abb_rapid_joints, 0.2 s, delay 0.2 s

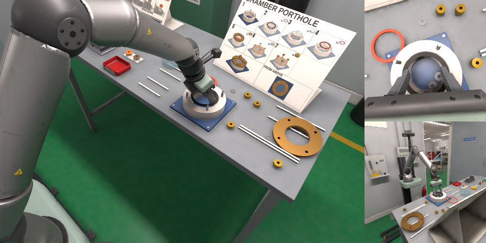R joints -5 37 -3 91 -11 28 -154, 696 1 61, 41 -11 -91, -26 -97 0, 63. Torso joints 505. Base. Camera 174 -328 621, 50 41 -76, 66 -75 2
MoveAbsJ [-4.8,37.1,-3.2,91.2,-11.3,28.2,-153.7], vmax, fine, tool0;
g_MoveTo 63.4;
Set_torso [505.0];
Set_base [0.0,0.0,0.0];

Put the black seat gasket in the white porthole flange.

MoveAbsJ [-4.9,38.1,-3.4,91.6,-11.6,26.9,-153.2], vmax, fine, tool0;
g_MoveTo 68.9;
Set_base [0.0,0.1,0.0];
